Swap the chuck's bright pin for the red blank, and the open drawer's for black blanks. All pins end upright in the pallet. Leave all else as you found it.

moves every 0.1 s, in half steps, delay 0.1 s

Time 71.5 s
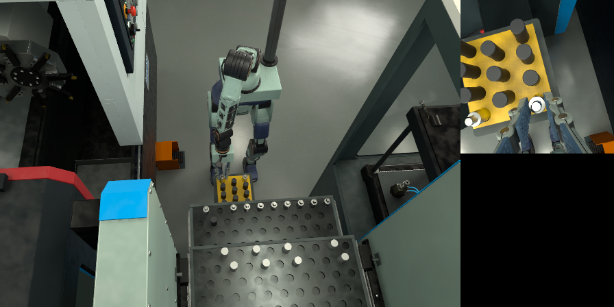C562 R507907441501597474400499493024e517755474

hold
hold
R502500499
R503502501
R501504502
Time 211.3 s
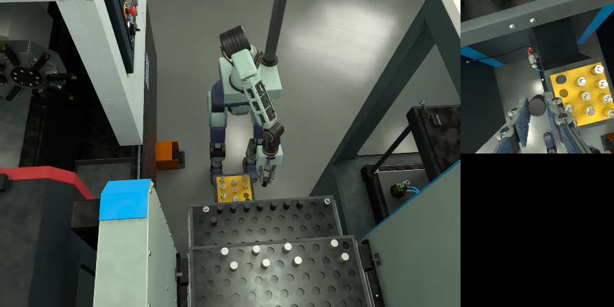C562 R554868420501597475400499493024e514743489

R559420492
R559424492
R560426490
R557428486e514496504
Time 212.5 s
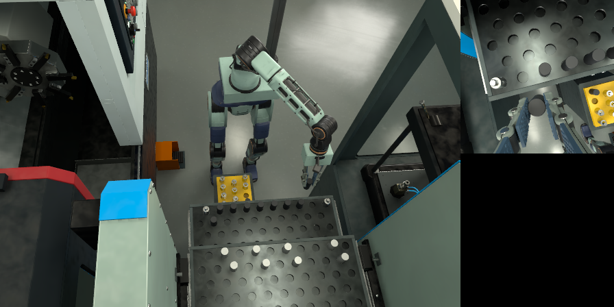C562 R589831399501597475400499493024e529747481

R531516438
R517534464
R508546487
R499544498
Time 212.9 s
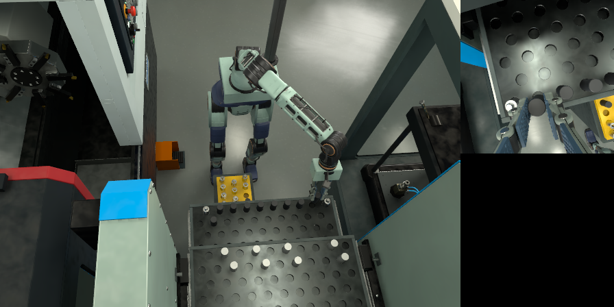C562 R596836388501597475400499493024e536757470

R498536501
R500526500
R500512500
hold
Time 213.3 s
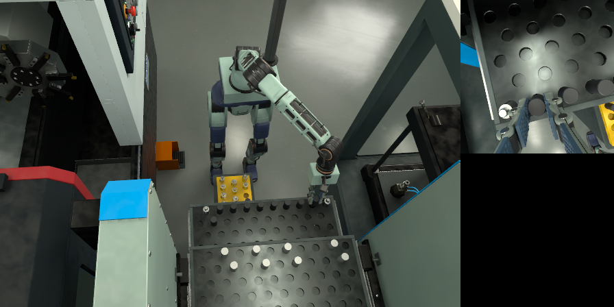C562 R595843388501597474400499493024e536759468

R501498502
hold
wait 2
R500500500
R500502500
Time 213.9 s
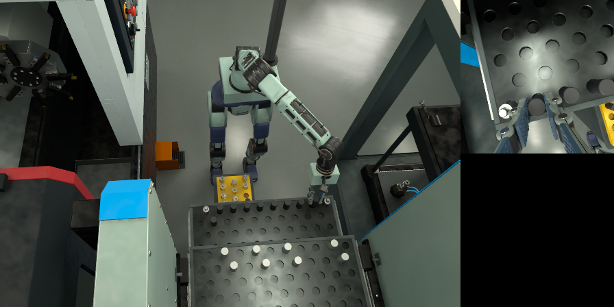C562 R596844388501597474400499493024e536759468

R502504499
R502504499
R500502500
R500502500
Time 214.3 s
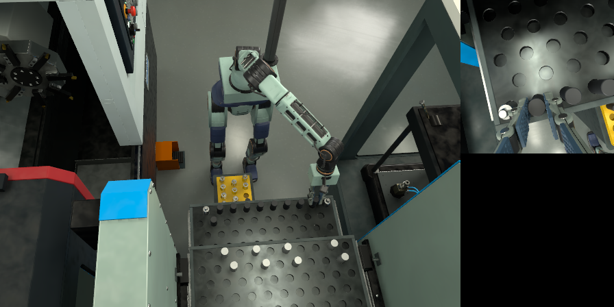C562 R596845388501597474400499493024e536760468

R500504500
R500508500
R498510501
R499510503
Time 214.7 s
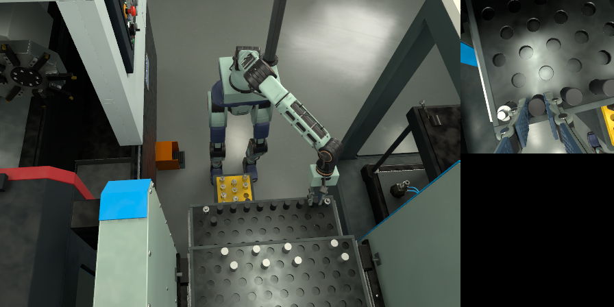C562 R596846388501597474400499493024e536760467

R500508500
R500504500
R500504500
R500502500
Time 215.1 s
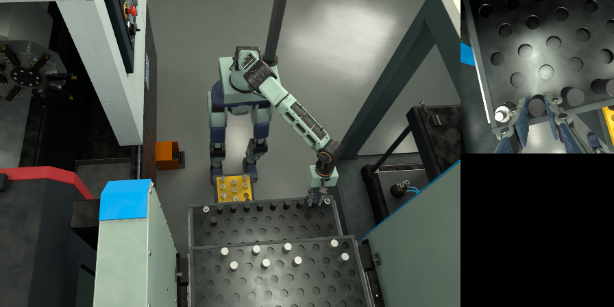C562 R596848388501597474400499493024e536760467

R500502500
R500502500
R500504500
hold
R500500500
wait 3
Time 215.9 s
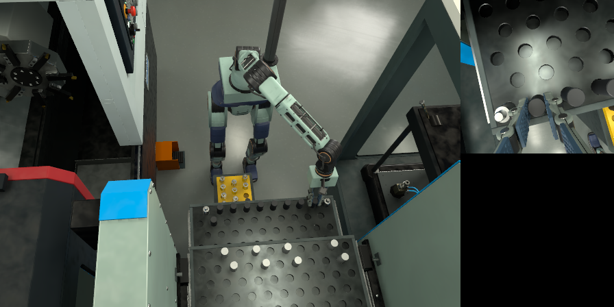C562 R596849388501597474400499493024e536761467

hold
hold
R500500500500500500514
R500500500500500500510
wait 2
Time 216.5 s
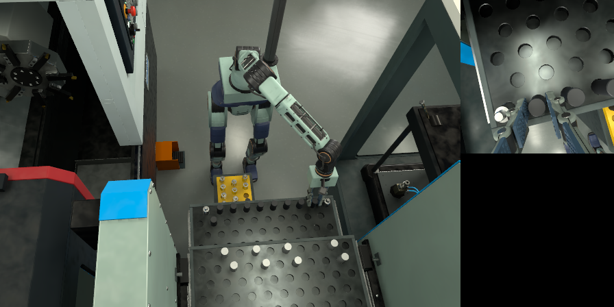C562 R596849388501597474400499493034e536761467

R500498500
R500490500
R500478500500500500504
R501466502
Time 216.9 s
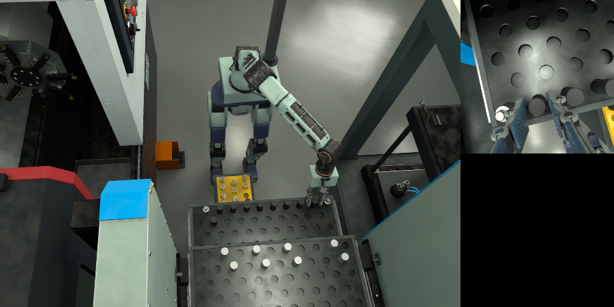C562 R596847388501597474400499493034e536760467

R505462502
R524466502
R546476503
R558494503
